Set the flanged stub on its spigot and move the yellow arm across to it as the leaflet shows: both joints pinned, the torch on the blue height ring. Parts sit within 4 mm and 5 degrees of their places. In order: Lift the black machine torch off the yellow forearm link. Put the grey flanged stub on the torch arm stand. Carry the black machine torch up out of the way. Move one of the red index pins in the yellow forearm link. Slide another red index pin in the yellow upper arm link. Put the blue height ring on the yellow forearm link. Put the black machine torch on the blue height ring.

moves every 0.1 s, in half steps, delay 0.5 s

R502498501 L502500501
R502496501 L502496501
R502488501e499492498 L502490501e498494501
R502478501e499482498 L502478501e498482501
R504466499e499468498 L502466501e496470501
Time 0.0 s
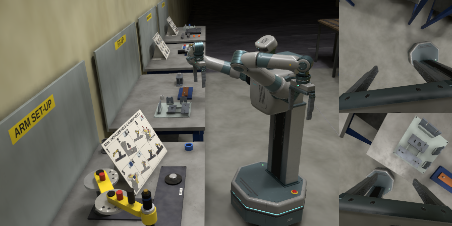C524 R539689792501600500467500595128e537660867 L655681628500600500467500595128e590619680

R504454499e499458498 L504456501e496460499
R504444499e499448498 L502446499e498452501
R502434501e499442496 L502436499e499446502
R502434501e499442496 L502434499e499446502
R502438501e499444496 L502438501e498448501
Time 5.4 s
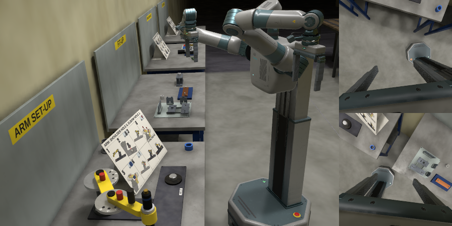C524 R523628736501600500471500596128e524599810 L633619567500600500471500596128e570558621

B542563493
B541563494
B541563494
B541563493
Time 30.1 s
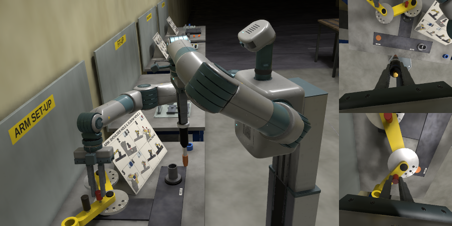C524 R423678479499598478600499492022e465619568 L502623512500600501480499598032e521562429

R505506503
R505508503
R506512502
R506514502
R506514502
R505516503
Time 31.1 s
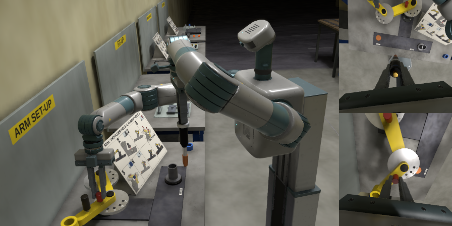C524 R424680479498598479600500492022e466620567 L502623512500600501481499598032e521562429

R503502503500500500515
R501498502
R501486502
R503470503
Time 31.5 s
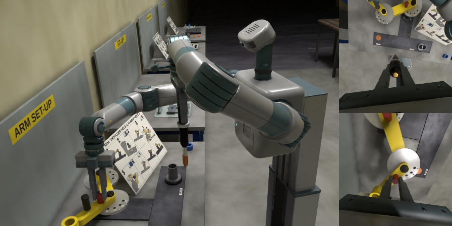C524 R424681479498598479600500492022e466621567 L502623512500600501480499598032e521563429

R504456507
R502446517502498501500
R494446546504494501500
R490452576506492500500
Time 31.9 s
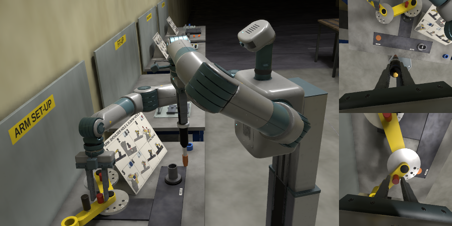C524 R423682479498598479600500492037e466621567 L502623512500600501480499598032e521563429

R483462611511488499500
R480472631513484499500
R476488645516480500500
R476504647518478501500
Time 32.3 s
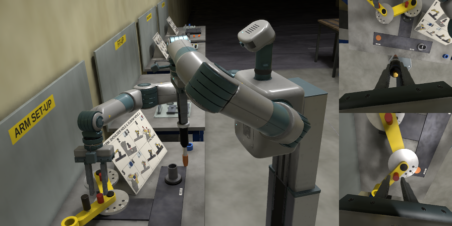C524 R423675480498598480600500493037e466618567 L502623512500600501480499598032e521562429

R478528641519478499500
R479548629516480500500
R484566601515486500500
R489574572510490501500
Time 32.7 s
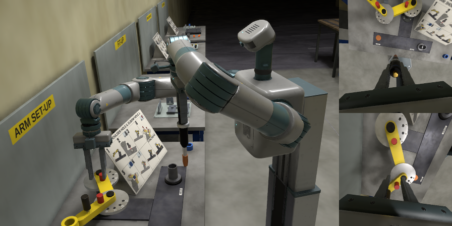C524 R420669497499599485600501500037e463614578 L502623512500600501480499598032e521563429

R496574538506494500500
R501566519504496501500
R502554507
R503540503
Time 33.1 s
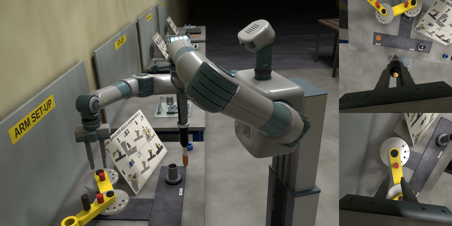C524 R415676522500600496599501513037e460616596 L502623512500600501480499598032e521563429

R504524501
hold
R504502501500500500500
hold
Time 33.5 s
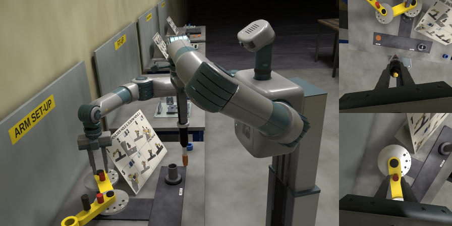C524 R414688527500600499599500516037e460622599 L502623512500600501480499598032e521562429

hold
hold
hold
R502496501
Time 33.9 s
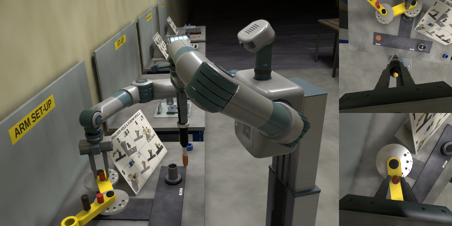C524 R415691527500600499599500516037e460624600 L502623512500600501480499598032e521562429

R502496499
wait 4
R503500503500500500472
R503502503
hold
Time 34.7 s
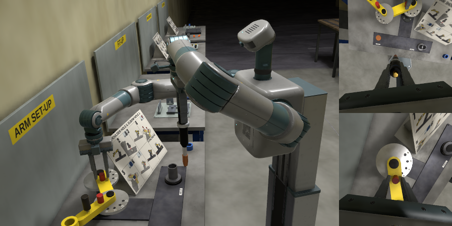C524 R415691526500600499599500516037e460624599 L502623512500600501480499598032e521562429

R504500501
R504496501
R504488501
R504482501
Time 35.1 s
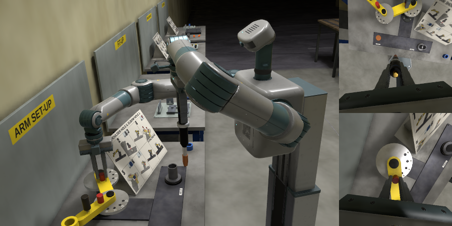C524 R415691526500600499599500516023e460624599 L502623512500600501480499598032e521562429

R506476502
R506478502
R510486503
R511492505
R515496506
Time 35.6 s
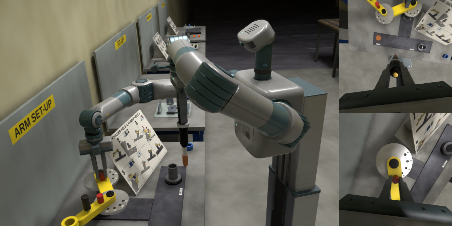C524 R415690526500600499599500516022e460623599 L502623512500600501480499598032e521563429

R520496509
R525496515
R530498520
R533498525
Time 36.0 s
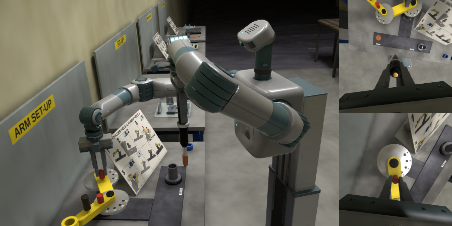C524 R415688526499600499599501516022e460622600 L502623512500600501480499598032e521562429

R533498531
R532498537
R528498543
R525498548
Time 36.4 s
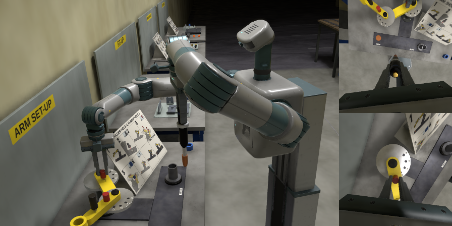C524 R417688527498600498599502516022e460622603 L502623512500600501480499598032e521562429

R517500552
R512500555
R506500555
R500500554
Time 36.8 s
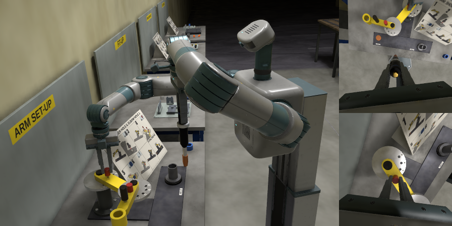C524 R421688532499600498599502516022e460622610 L502623512500600501480499598032e521562429

R494500554
R489500551
R484502545
R481502541
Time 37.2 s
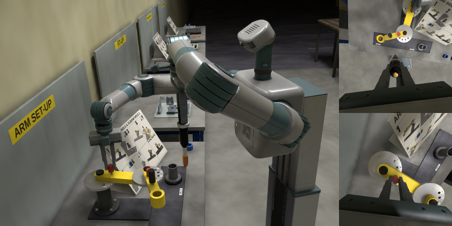C524 R423688537499600497599501517022e460622615 L502623512500600501480499598032e521562429

R481502534
R480500528
R482500522
R485500517
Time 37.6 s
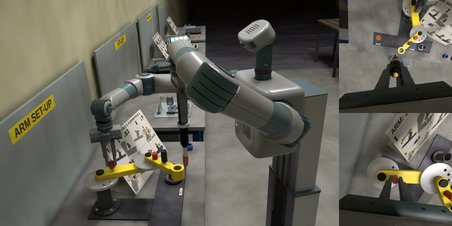C524 R422688545501600498599500516022e461623621 L502623512500600501480499598032e521563429

R489498512
R492498508
hold
R497498503
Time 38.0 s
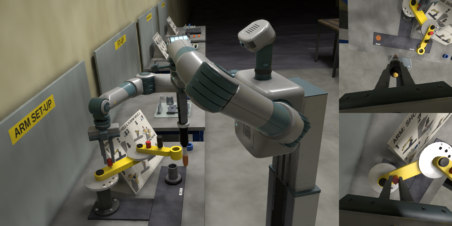C524 R419688549501600499599499516022e462623623 L502623512500600501481499598032e521563429

hold
hold
R499500502
R502502501
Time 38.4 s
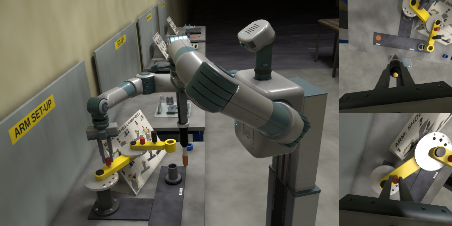C524 R417688551501600499599499516022e462622623 L502623512500600501480499598032e521563429

R502504501
R502508499
R502514499
R502518499
R504520499
R504520499
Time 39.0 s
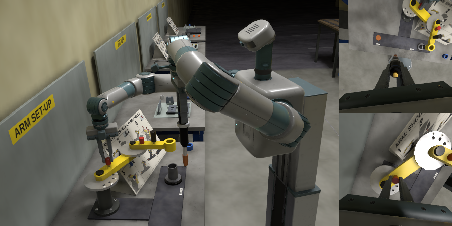C524 R417688551501600499599499516022e462622623 L502623512500600501480499598032e521563429

hold
hold
hold
hold
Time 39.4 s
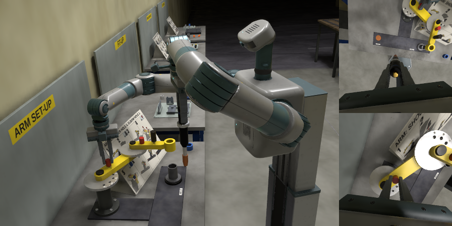C524 R417690551500600500599500516022e462624623 L502623512500600501480500598032e521563429

R504506499498500499540
R504502499498500499540
R502486501498500499535
R504466501
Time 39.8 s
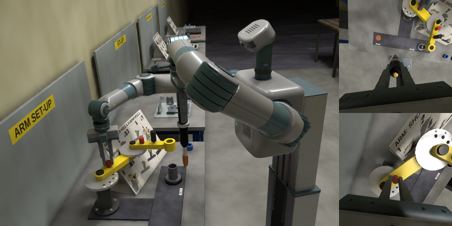C524 R417691550500600500599500516022e462624623 L502623512500600501480500598032e521563429

R509442506e500464500
R515422514e503454511
R528412534
R543414557498498499500
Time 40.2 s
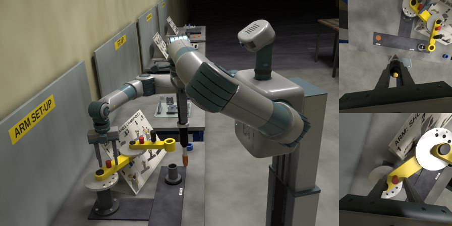C524 R417692550500600499599500516067e462624623 L502623512500600501480500598032e521563429

R560426580
R572440595498496499500
R583458609498496499500
R588470614497496497500
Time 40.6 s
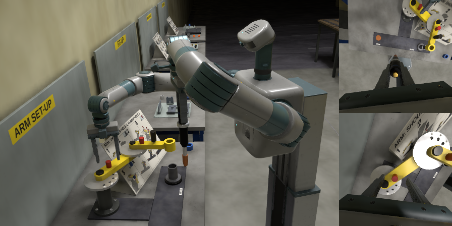C524 R418683552500600499599500516078e462618626 L502623512500600501480499598032e521562429

R589484616497496497500
R589496616497496497500
R590510615497496497500
R592520615497496497500
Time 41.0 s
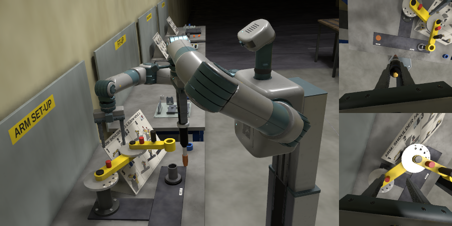C524 R428671564499600498598501518078e468613643 L502623512500600501480499598032e521562429

R592530613497496497500
R591538611497496497500e602522607
R590544606497494497500e607518598
R589550602497494497500
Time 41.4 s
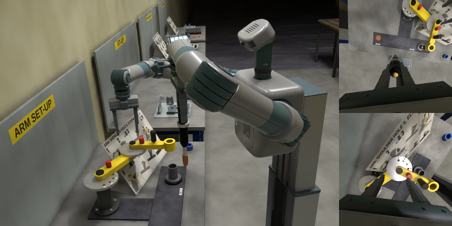C524 R442669584499600495598501520078e480615665 L502623512500600501480500598032e521562429

R589554596497494497500
R590558592497496497500
R590564590497496497500
R590570590497496497500
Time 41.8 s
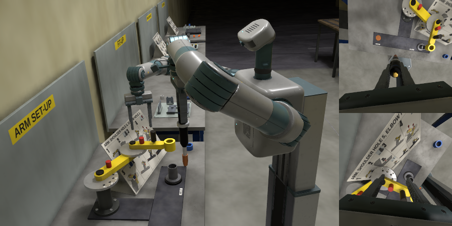C524 R456674603500600493598501522078e497618684 L502623513500600501480500598032e521562429

R588574589497496497500
R587574587497496497500
R585576586496496499500
R582578588496496499500
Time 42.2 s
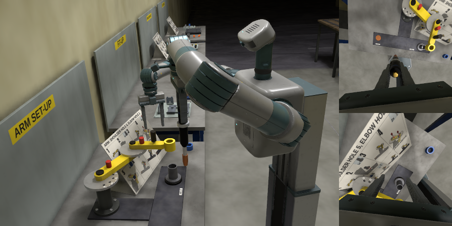C524 R470683619502600491597501525078e517622698 L502623513500600501480500598032e521563429

R583578586496496499500
R581578585496496499500
R582580583498496499500
R580582581
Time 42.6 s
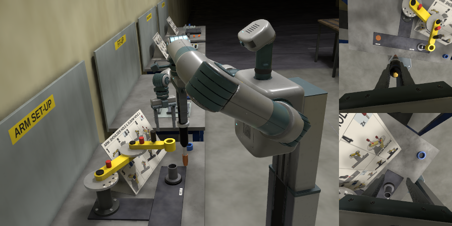C524 R483694632503599489596500527078e535624705 L502623513500600500480500598032e521563429

R574582573500498500500
R562580562500498500500e546488500
R543572542e516498500
R524564525e494506500
